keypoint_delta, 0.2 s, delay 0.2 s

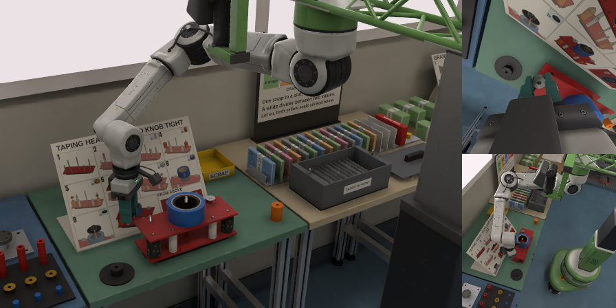R -242 814 1218, 0 100 0, 24 0 97, 26. Base. Camera 931, 2 46 89, 100 -4 0

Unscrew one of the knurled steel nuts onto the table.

R445541474493499536506499466 B500500500
